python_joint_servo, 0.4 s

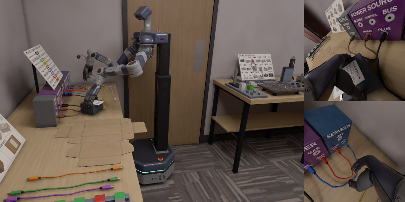R joints 3 49 -35 78 8 -113 105, 569 -93 143, 9 38 -92, 29 -89 -35, 29, tips 15 25 125, 23 68 125, 6 69 126, -10 40 66, -22 39 59. L joints 60 74 -107 97 34 -78 104, 510 343 71, 4 -4 -100, -60 -80 0, 96, tips 18 15 121, 21 -116 118, 3 -114 121, -13 -114 118, -28 -108 100. Torso joints 652. Base. Camera 421 1940 667, -21 -91 -35, -98 21 2
right.servo_j([0.061, 0.857, -0.602, 1.363, 0.141, -1.965, 1.824])
right.gripper.move(0.029)
right.move_thumb(0.015, 0.025, 0.125)
right.move_index(0.023, 0.068, 0.125)
right.move_middle(0.006, 0.069, 0.126)
right.move_ring(-0.010, 0.040, 0.066)
right.move_little(-0.022, 0.039, 0.059)
left.servo_j([1.056, 1.299, -1.863, 1.686, 0.593, -1.364, 1.810])
left.gripper.move(0.096)
left.move_thumb(0.018, 0.015, 0.121)
left.move_index(0.021, -0.116, 0.118)
left.move_middle(0.003, -0.114, 0.121)
left.move_ring(-0.013, -0.114, 0.118)
left.move_little(-0.028, -0.108, 0.100)
torso.move(0.652)
base.move(0.000, 0.000, 0.000)

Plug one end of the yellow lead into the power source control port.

right.servo_j([0.062, 0.857, -0.602, 1.368, 0.141, -1.968, 1.824])
right.move_thumb(0.014, 0.024, 0.125)
right.move_ring(-0.010, 0.040, 0.065)
right.move_little(-0.021, 0.039, 0.059)
left.servo_j([0.930, 1.301, -1.801, 1.577, 0.627, -1.414, 1.847])
left.move_thumb(0.016, -0.022, 0.124)
left.move_index(0.021, -0.095, 0.124)
left.move_middle(0.004, -0.100, 0.124)
left.move_ring(-0.012, -0.107, 0.120)
left.move_little(-0.028, -0.107, 0.101)
